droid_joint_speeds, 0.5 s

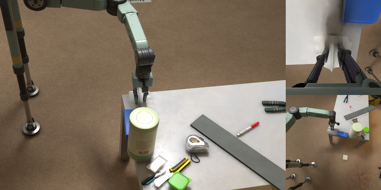R joints 5 88 94 80 92 85 7, 643 -423 469, 0 0 -100, -100 5 0, 26. Torso joints 345. Camera 310 -1668 1800, 19 68 -71, 98 -19 7

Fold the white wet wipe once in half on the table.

[-0.13, 0.01, 0.02, 0.37, 0.02, -0.01, -0.32, 0.78, 0.000]
